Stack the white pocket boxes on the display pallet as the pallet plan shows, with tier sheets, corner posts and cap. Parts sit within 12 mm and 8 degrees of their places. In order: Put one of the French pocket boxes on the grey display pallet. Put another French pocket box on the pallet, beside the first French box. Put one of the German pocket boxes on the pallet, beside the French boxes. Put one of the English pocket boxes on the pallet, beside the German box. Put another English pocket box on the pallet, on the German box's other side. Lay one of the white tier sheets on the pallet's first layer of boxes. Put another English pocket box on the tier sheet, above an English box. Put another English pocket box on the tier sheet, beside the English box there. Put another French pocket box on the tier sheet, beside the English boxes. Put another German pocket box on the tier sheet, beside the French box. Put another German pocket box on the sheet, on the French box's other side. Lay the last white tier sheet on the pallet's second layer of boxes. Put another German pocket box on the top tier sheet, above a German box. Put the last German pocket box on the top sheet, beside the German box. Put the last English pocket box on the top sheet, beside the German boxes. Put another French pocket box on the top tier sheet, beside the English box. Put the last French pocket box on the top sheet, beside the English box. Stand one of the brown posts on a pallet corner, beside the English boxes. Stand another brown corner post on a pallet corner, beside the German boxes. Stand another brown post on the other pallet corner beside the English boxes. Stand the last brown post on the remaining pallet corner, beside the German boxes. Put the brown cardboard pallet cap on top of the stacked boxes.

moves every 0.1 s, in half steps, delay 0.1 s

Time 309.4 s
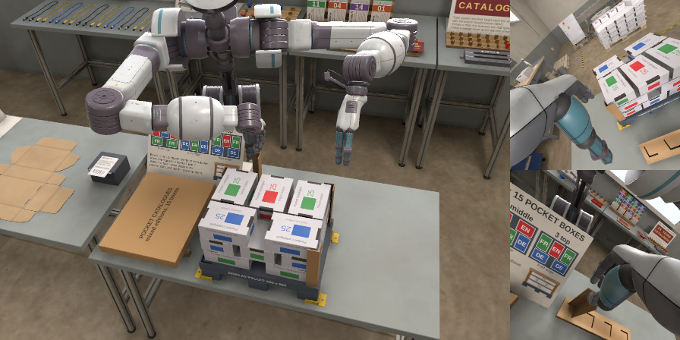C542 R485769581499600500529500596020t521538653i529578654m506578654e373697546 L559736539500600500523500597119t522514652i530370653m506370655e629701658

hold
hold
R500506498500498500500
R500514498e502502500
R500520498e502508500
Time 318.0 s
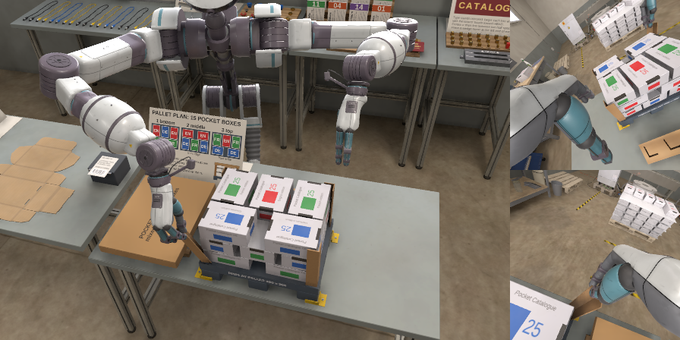C542 R431757472527595512470520407000t521550653i529567654m505568654e338675564 L559736539500600500523500597119t522514652i530370653m506370655e629701658

hold
R498500498500500502500
R498500498498500504500
R502498500493500508500
R510496505491500509500
R521496511491500513500
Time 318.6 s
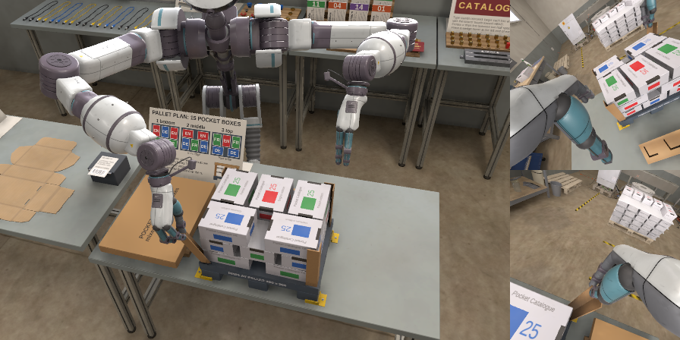C542 R431757471525596510470518406000t521550653i529567654m505568654e339675563 L559736539500600500523500597119t522514652i530370653m506370655e629701658

R531496518491500517500
R539498521491500519500e541472483
R541496521493500518500e545474481
R537500519495500516500e541480483
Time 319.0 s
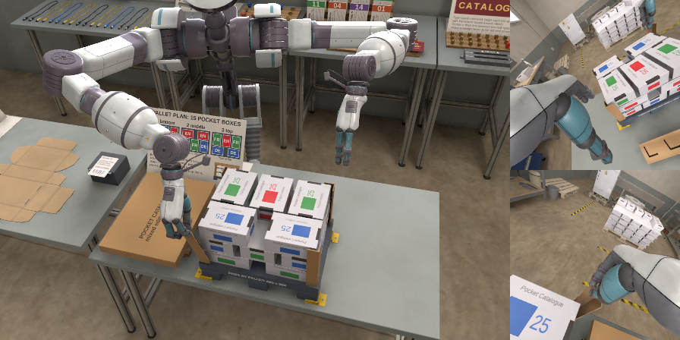C542 R436756474515599503468508405000t521550653i529567654m505568654e344671561 L559736539500600500523500597119t522514652i530370653m506370655e629701658

R529498516495500512500e533486486
R519500511497500508500e523488492
R510502505
R504500500500500502500
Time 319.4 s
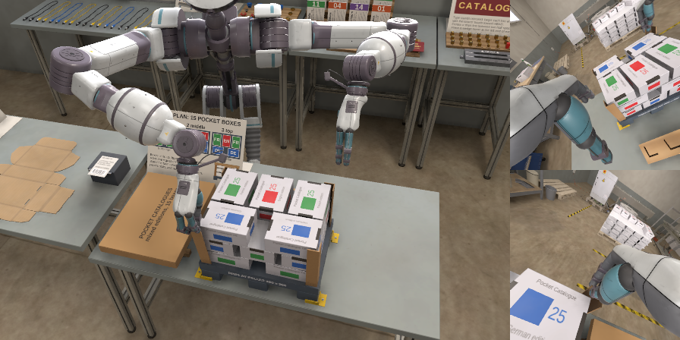C542 R442756477506600500468502405000t521550653i529567655m505568654e351668558 L559736539500600500523500597119t522514652i530370653m506370655e629701658

hold
hold
hold
R498500498t504528488i500481492m501491496
Rt502513496i500491497m501496498
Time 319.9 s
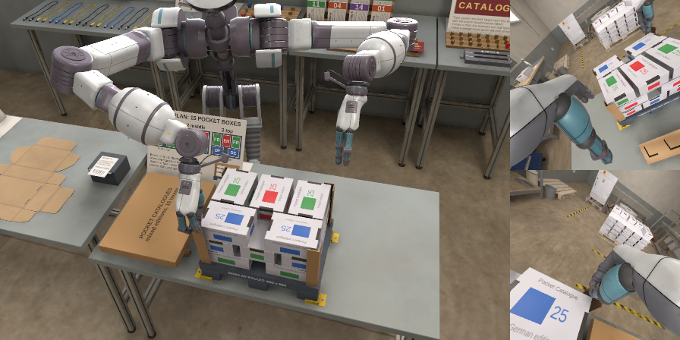C542 R442756477505600500468502405000t521550653i529567655m505568654e352667558 L559736539500600500523500597119t522514652i530370653m506370655e629701658

R498500498t500499500i499500500m499500500
R500500498i499501500m500501500
R500500498
R500498498t500500499i500501500m500501500
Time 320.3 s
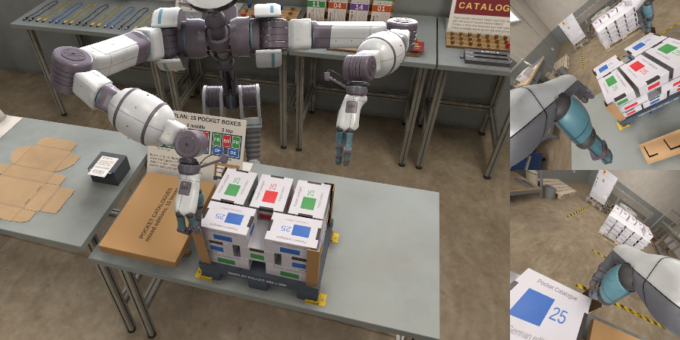C542 R442756477505600500468502405001t520547653i528568655m505569654e352667558 L559736539500600500523500597119t522514652i530370653m506370655e629701658

R500494500t500499499i500502499m500502499
R500488502t500495499i500506499m500506499
R502478504t501490500i501509500m500509500
R502468504t501492501m500507501
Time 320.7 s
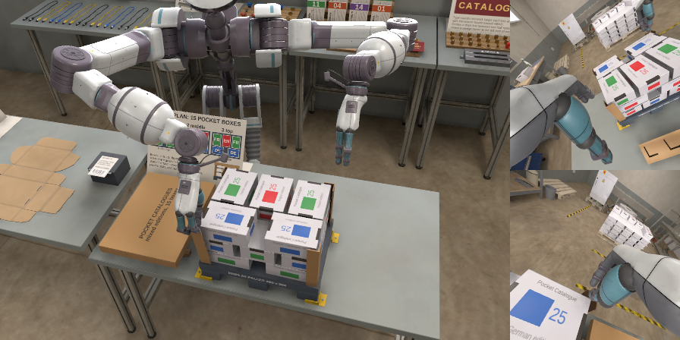C542 R442755477505600500468502405008t520544652i529573654m505573653e352667558 L559736539500600500523500597119t522514652i530370653m506370655e629701658

R502468502m501503501
R500478500
R500488500e500488504
hold
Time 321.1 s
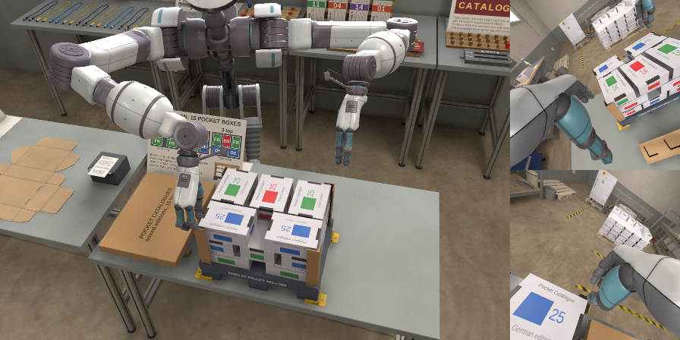C542 R442749477505600500468502405020t521538653i529578655m506578655e351665559 L559736540500600500523500597119t522514652i530370653m506370655e629701658

hold
R500500500
hold
hold
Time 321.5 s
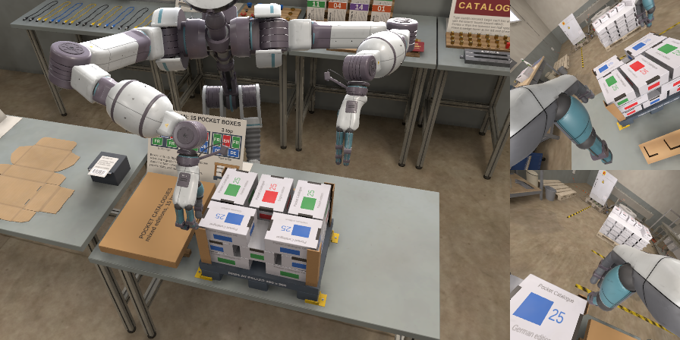C542 R442749477505600500468502405020t521538653i529578655m506578655e351664559 L559736539500600500523500597119t522514652i530370653m506370655e629701658

hold
R500496500e494510500 L500498500
R502484500e482544497 L500460494494500502500e502476502
R502464500e472566494 L499410486484500501500e502448506
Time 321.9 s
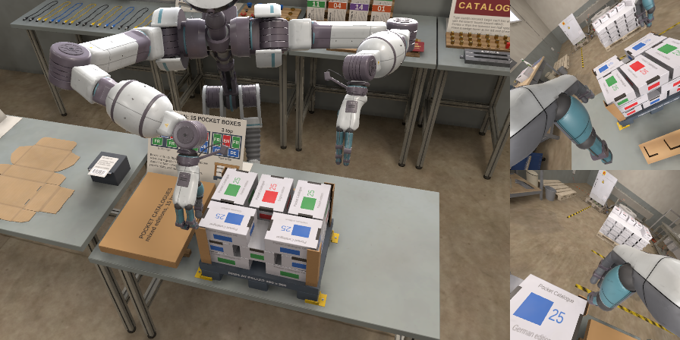C542 R442748477505600500468502405020t521538653i529578655m506578655e351664559 L559735539500600500523500597119t522514652i530370653m506370655e629701658

R500446500498500500500e478568498 L497376484482500501500e501428508
R496436500e486560503 L497372488484500499500e500420506
R500434500498500500500e495552508 L499380492486500499500e500422504
R502446502e503536510 L500410494492500499500e500430504
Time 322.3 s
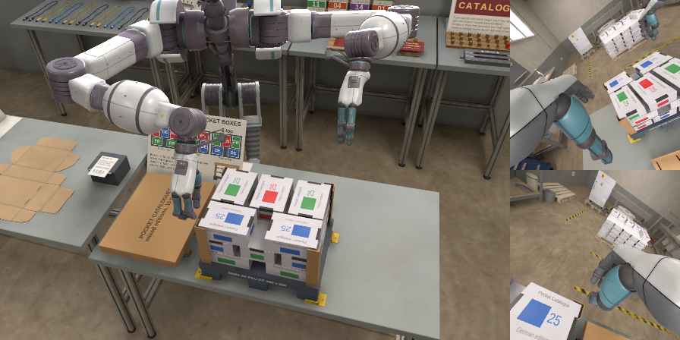C542 R442737477505600499468501405020t521538653i529578655m506578655e347676559 L559714537500599490523510597119t522514652i530370653m506370655e629689660

R502452500e509526513 L500428494494500502500e500434504
R502458500e513524515 L500448496e500440504
R502468500e519536517 L500468500502500500500e500446502
R500482502e525542522 L500502504510500499500e500452500
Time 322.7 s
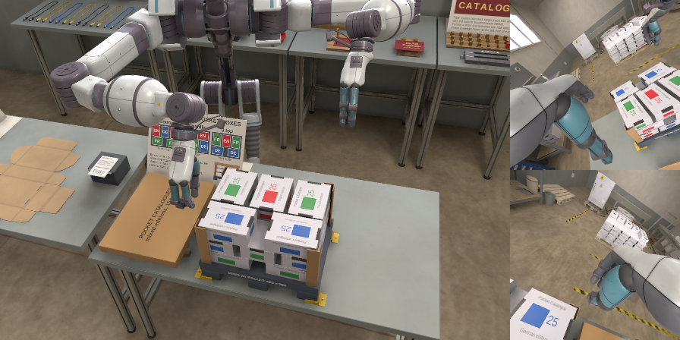C542 R442725477505600499468501405020t521538653i529578655m506578655e348682561 L559697535499599485523515596119t522514652i530370653m506370655e629675661

R500504502502500500500e529556522 L502546506516500499500e498464498
R502518500504500500500e523556514 L501606518524500500500
Re512540503 L503608520522500500500
R500508498 L501560512
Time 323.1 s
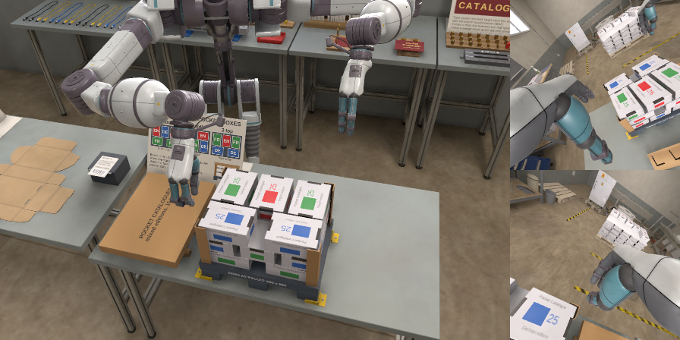C542 R442726478506600501468503405020t521538653i529578655m506578655e354691565 L559710539500600499523501597119t522514652i530370653m506370655e629668660

L500496500500500500500
hold
hold
B501505500
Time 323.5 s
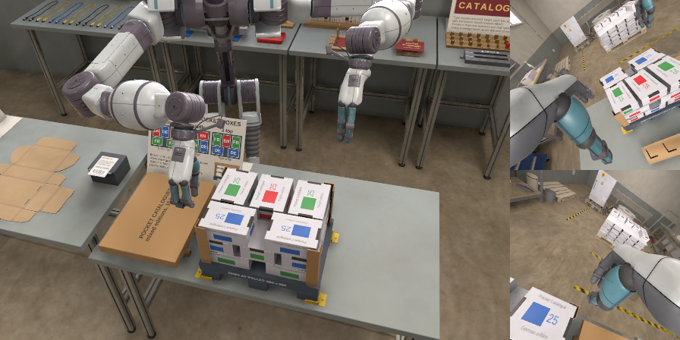C542 R442725477505600501468502405020t521538653i529578655m506578655e354694565 L559712540500600500523500597119t522514652i530370653m506370655e629669660

B503512499
B505521499
B507528499
B508532499
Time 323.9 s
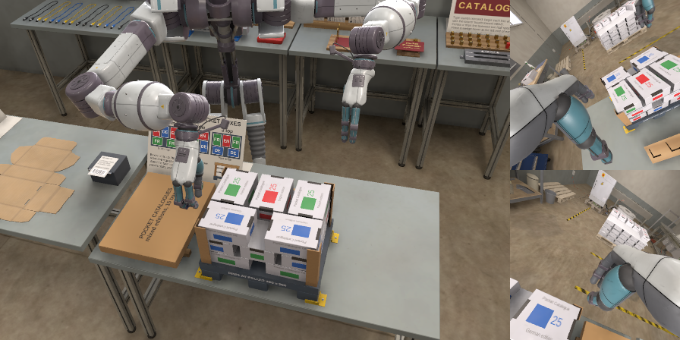C542 R446725476506600500467502405020t521538653i529578655m506578655e358694564 L564712538500600500524500597119t522514652i530370653m506370655e633669658

L506500500 B508533499
B507532499
B506529499
B505523499
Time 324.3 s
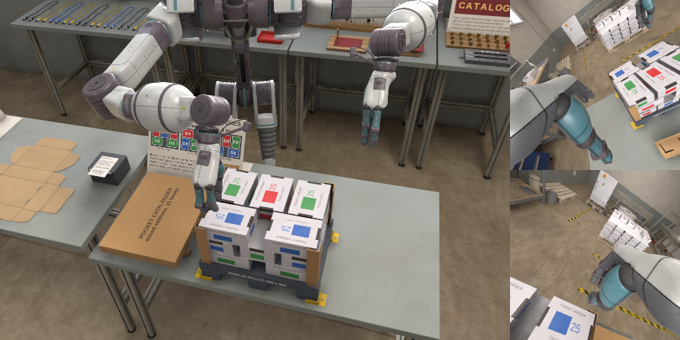C542 R460726472505600501467502406020t521538653i529578655m506578655e371694561 L578712534500600500524500597119t522514652i530370653m506370655e646669655

B504516499
hold
hold
hold
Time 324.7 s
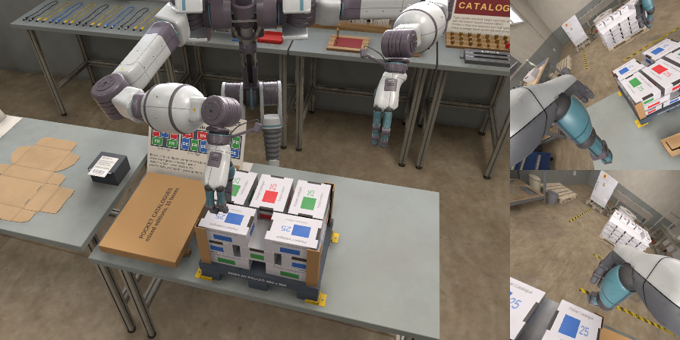C542 R466725471505600501467502406020t521538653i529578655m506578655e378693559 L584713532499600500524500597119t522514652i530370653m506370655e653669652

hold
hold
hold
hold
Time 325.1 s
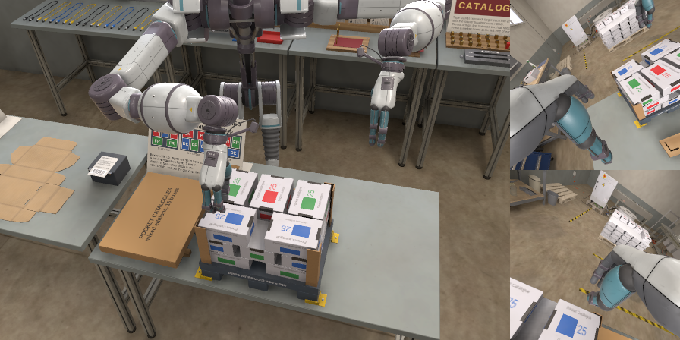C542 R464725471505600500467502406020t521538653i529578655m506578655e377693560 L582712533500600500524500597119t522514652i530370653m506370655e653669652

hold
L498498500
hold
hold
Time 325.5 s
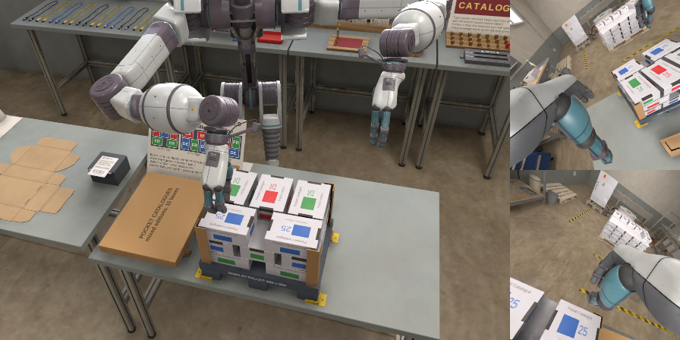C542 R465725471505600500467502406020t521538653i529578655m506578655e377693559 L583712532500600500524500597119t522514652i530370653m506370655e653669652

hold
R491508509500490500500t500498500i500502500m500502500 L480506501
R477516518500480500500t500495500i500505500m500505500 L454514501
R454528533500466500500t500491500i500508500m500508500 L420522502
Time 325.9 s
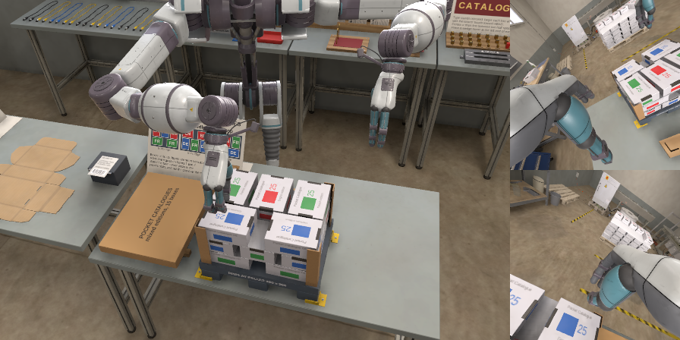C542 R465726472505600501469502405021t521537653i529579655m506579655e376694560 L582712532500600500524500597119t522514652i530370653m506370655e653669652

R441534542500456500500t500490500i500510500m500510500 L395526505
R432542549500448500500t500489500i500511500m500511500 L379532504
R430542551500446498500t500489500i500511500m500511500e400512577 L373534503
R432542551500444498500t500489500i500511500m500511500e404506580 L373536503
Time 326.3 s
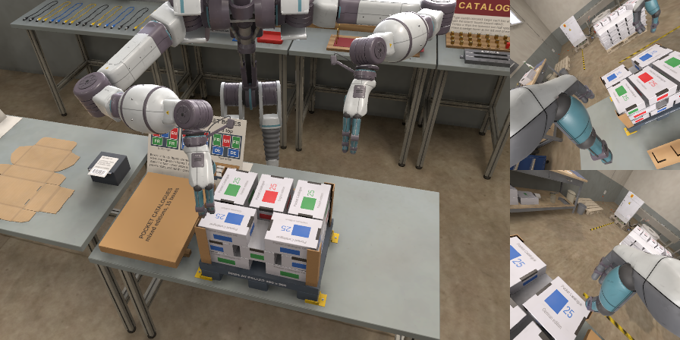C542 R452733481503600502502502400048t521524653i530592655m506592655e360698571 L559719533500600500524500597119t522514652i530370653m506370655e651674639

R432542551500444498500t500489500i500510500m500511500 L375536505
R432544553502444498500t500489500i500510500m500511500 L373538505e454546387
R430544551502444498500t500489500i500510500m500510500 L373536505e442546382
R430540551500444498500t500489500i500511500m500510500 L373534505e434548383
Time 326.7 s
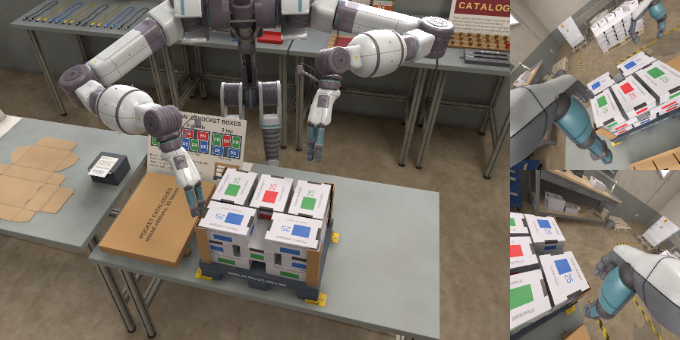C542 R439742492502600503541502409076t521510653i530606655m506607655e342699586 L534726534500600500524500597119t522514652i530370653m506370655e643684617

R430546553500446498500t500489500i500511500m500510500 L373538505e424554384
R432540551500446498500t500489500i500511500m500511500 L373534503500500500500e414552386
R432544551502444498500t500489500i500510500m500511500 L373536505e405550391
R432548551502444498500t501490499i500509499m500511500 L375538505e399552399
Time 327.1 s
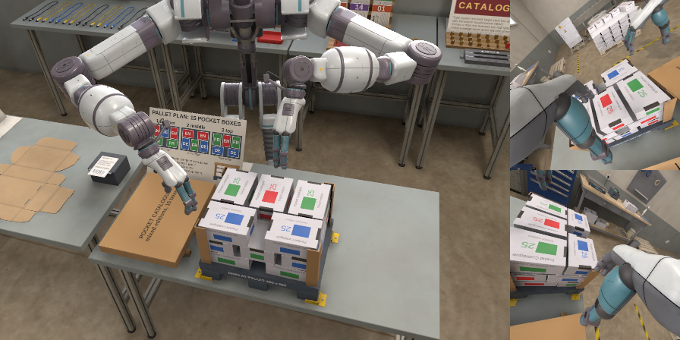C542 R425751503500600503573502431105t521496653i530621655m506620655e331698600 L508733535500600500524500597119t522514652i530370653m506370655e628694593

R432546551500444498500t501493499i500506499m500508500 L375534505e392548406
R432548553500446500500t500496499i500504499 L373538505e386546414
R432548553502446500500 L373536505e381544422
R432548553502444500500 L373534505e378540431
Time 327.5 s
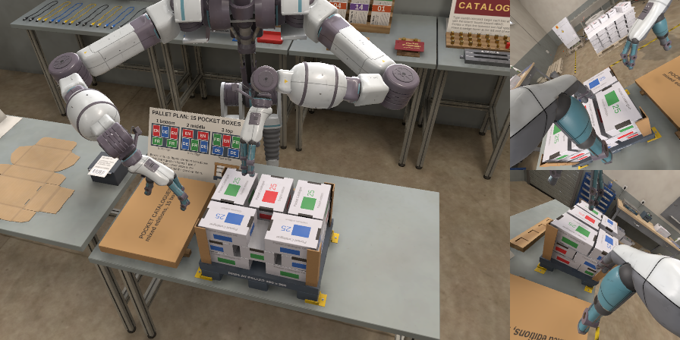C542 R412760514500600502593501464119t521487652i530629654m506630655e325699610 L482741536500600500523500597119t522514652i530370653m506370655e606704574

R432550553502444500500 L375538507e378540441
R432548551500444500500 L377540506e379538452
R432546553502444500500 L383550506e386538464
R434548554502444500500 L403570505e409544482
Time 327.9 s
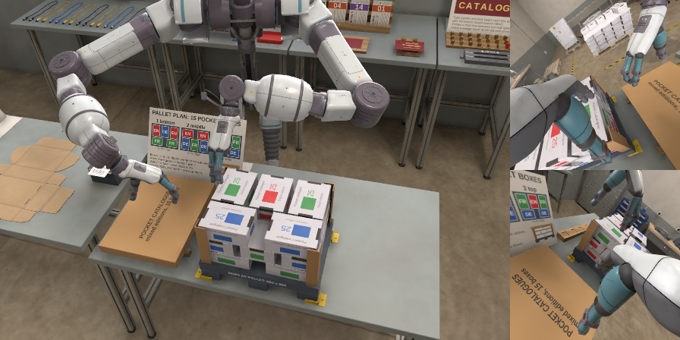C542 R398770524499600501600501503119t521486652i530630653m506630655e323701616 L457749537500600500524500597119t522514652i530370653m506370655e581712561

R434546552502444500500 L428590503e434550497
R434550554502444502500 L454612503e461558513
R434548554502444502500 L470622502e478560523
R434544554502444502500 L480628501e486560529
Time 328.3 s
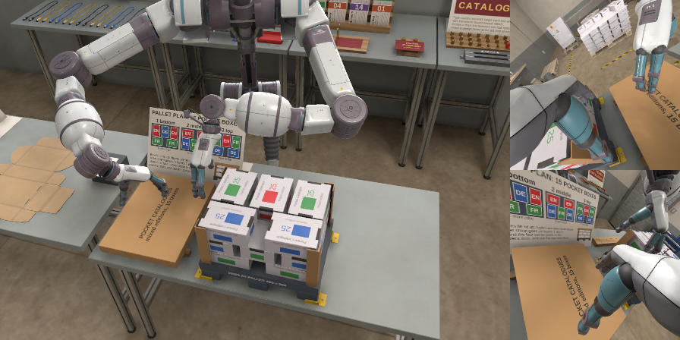C542 R385780535499600500591501541119t521486652i530630653m506630655e322702618 L443768538501600500524499597119t522514652i530370653m506370655e565722559

R434548556502444500500 L482630501e488558531
R432550555502444500500 L486628501e490556531
R432548553502444502500 L492618501e492548530
R432548553502444502500 L500596502e498540526
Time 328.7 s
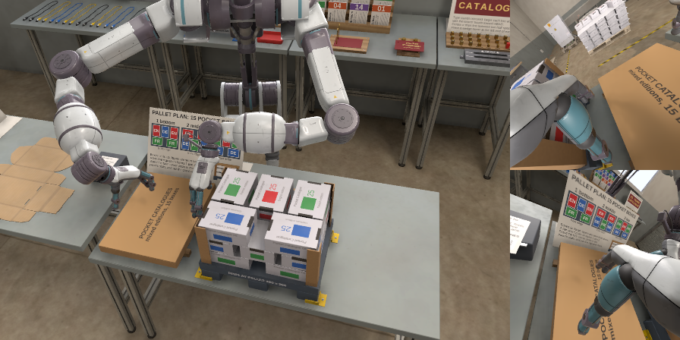C542 R371789546500600500568500573119t521486652i530630653m506630655e321703621 L439793538501600500524499597119t522514652i530370653m506370655e561733565

R434546554500444502500 L502568500e501528520
R434548552500446500500 L504536498e503514510
R439548548502450502500 L502516500
R451550541502460502500
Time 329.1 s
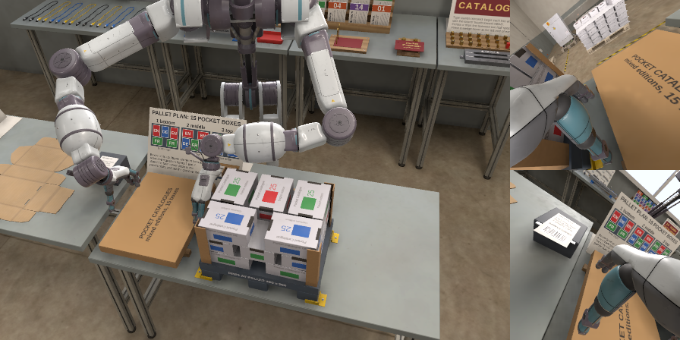C542 R358799557501600500536500593119t521486652i530630653m506630655e320703624 L438805538500600500524500597119t522514652i530370653m506370655e560739568

R466542530502470502500
R481528517500484502500
R492512505500494502500
hold
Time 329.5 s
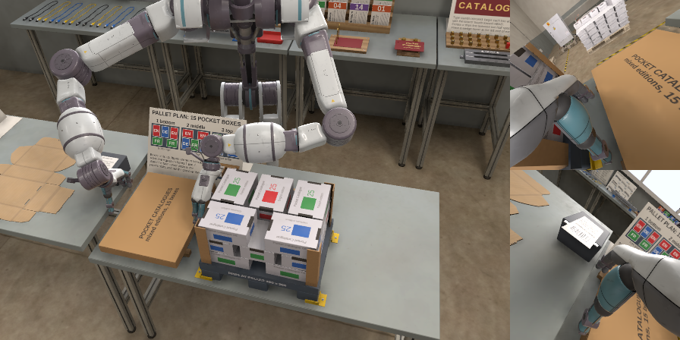C542 R352806562500600500519500598119t521486652i530630653m506630655e319704626 L438806538500600500524500597119t522514652i530370653m506370655e560740569

hold
hold
Re500492494
Re499482490
R500498500e499474486
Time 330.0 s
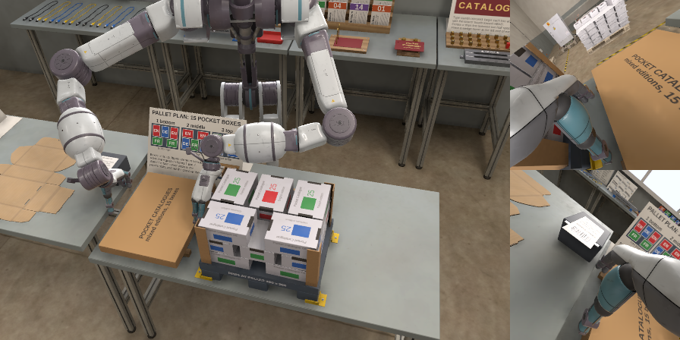C542 R351806562500600500518500598119t521486652i530630653m506630655e319704626 L438806538500600500524500597119t522514652i530370653m506370655e560740569

Re499476484
R500498498e499474484
Re499476484
Re499474484
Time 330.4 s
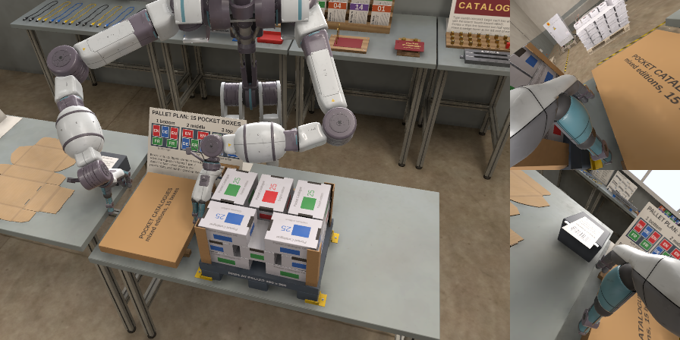C542 R352806562499600500518500598119t521486652i530630653m506630655e319698623 L439806538500600500524500597119t522514652i530370653m506370655e560739569

R498498500e501474484
Re501474484
Re501474486
Re503476482
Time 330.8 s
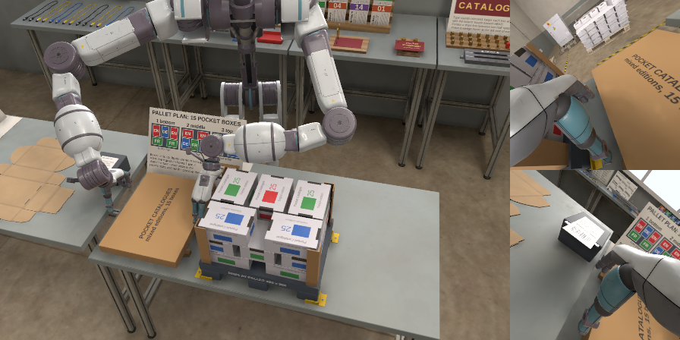C542 R351806562500600500519500598119t521486652i530630653m506630655e319693620 L438805538500600500524500597119t522514652i530370653m506370655e560739569

Re503476484
hold
hold
hold
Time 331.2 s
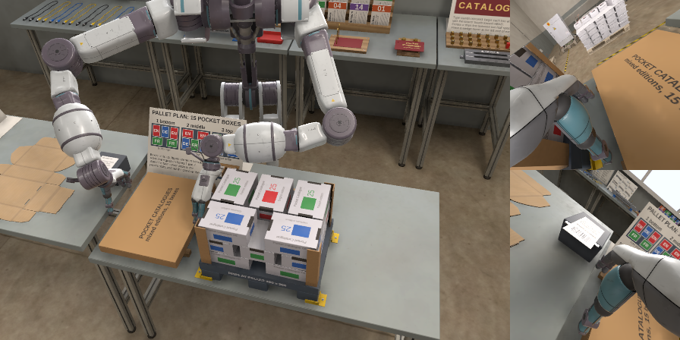C542 R351806562500600500519500598119t521486652i530630653m506630655e319689617 L439806538500600500524500597119t522514652i530370653m506370655e560739569

hold
hold
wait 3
R504516498500498500500 L499516492
R510534497 L495534488500498500500
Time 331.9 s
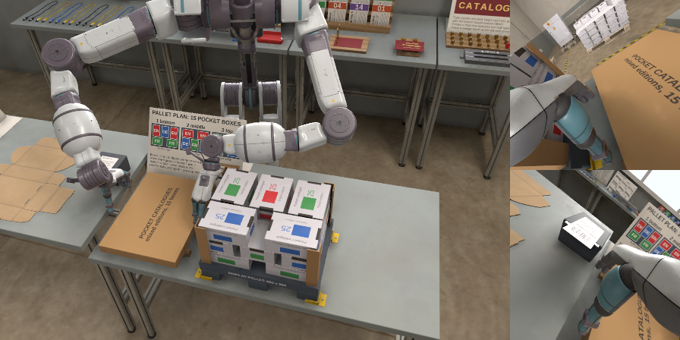C542 R352806562500600500519500598119t521486652i530630653m506630655e319689617 L438806538500600500524500597119t522514652i530370653m506370655e560739569

R512548497 L493548491
R512544495 L488544497
R514528495 L484528503e482510503
R520510495 L479512507498500500500
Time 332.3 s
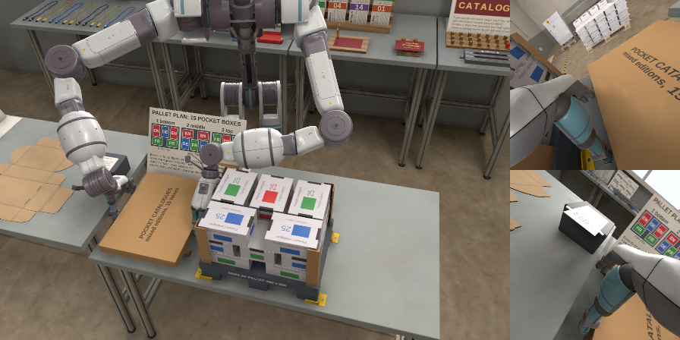C542 R354814561500600501518499598119t521486652i530630653m506630655e322693614 L437814536500600500523500597119t522514652i530370653m506370655e558743571

R518502495 L482500505
R518502495 L481502507
L485500507
Rt495500499m497500499
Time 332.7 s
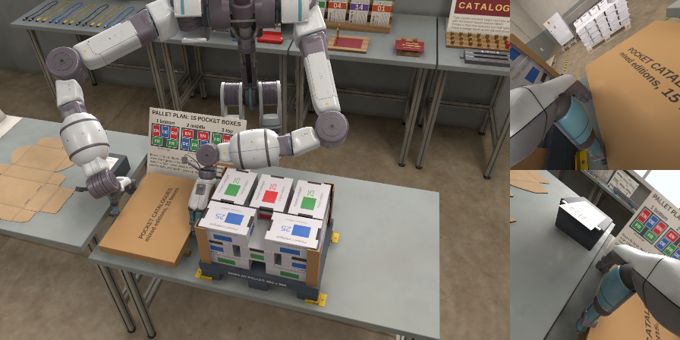C542 R357815560499600500518500598119t526486652i530630653m509630655e323694612 L434815537500600500522500598119t517513651i527370653m506370655e554744571

Rt493500499 Lt506501500i504500500
Rt491500499m495500499 Lt507501500
Rm495500500 Lt508501501i505501501
R510496497t490499499m494500500 L492496505t509500500i506500500
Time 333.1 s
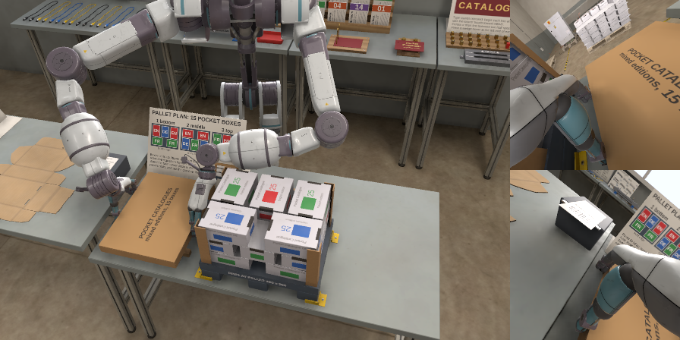C542 R356816560500600500518500598119t526487652i530630653m508630654e323694612 L434815537500600499522501598119t517514651i527371654m506370655e554744571

R510476497t490499499m494500501 L492478505i506499500
R510452497t489498499e491476507 L490452503t510500500e495482484
R512422495500502500500t488498498e485462515 L490422503i505498500e498468476
R516404497m495499500e483460521 L492404503t510500501e500460472
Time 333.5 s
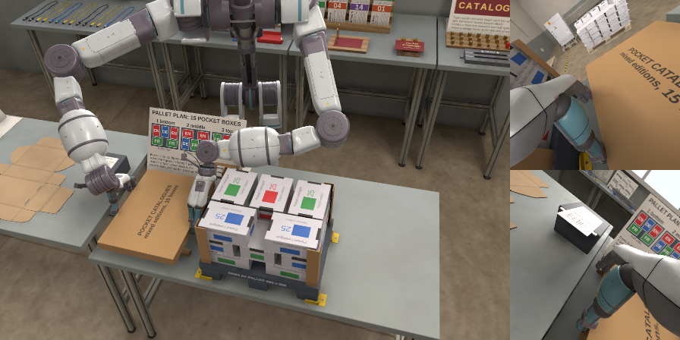C542 R356810560499600500518500598119t525487652i530630653m507631655e322692613 L434809536500600499522501598119t519512651i529370654m506370655e555743570

R522394498500504498500t488498497e482460525 L496392498500506500500t511499501e506454470
R528394498500506498500t488498497m494498500 L501392492502508498500t512497501e510450471
R536396496500508498500t486498497 L507394484502510498500e516446471
R544396497500510500500t488499498 L511396481502512500500t512497501e520442471
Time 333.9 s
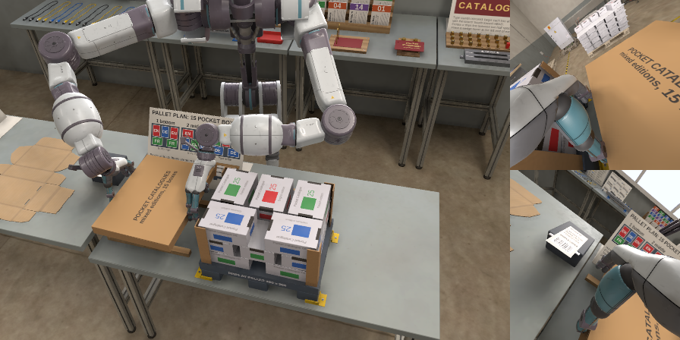C542 R359789561499600500521500598119t525487651i530630653m506631654e318684619 L436789534500600499525501597119t520512652i530370653m506370655e558734564

R546396497500512500500t486500498 L511396481502512500500i505500500e522442471
R548394497500512498500t488500498 L513396479502512498500e520440473
R550394497500514498500t488500498 L512394477502514498500t513498500e520438475
R556398498500514498500t487501498 L516396473502516498500e523436480
